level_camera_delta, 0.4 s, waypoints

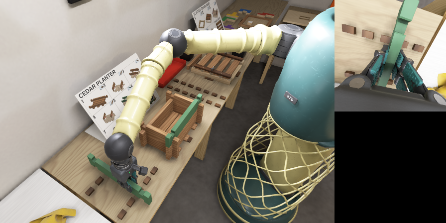R -145 769 384, 0 100 0, -55 0 -83, 19. Camera 854, 0 71 71, 100 0 0

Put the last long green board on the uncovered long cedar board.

R524402595501552500481
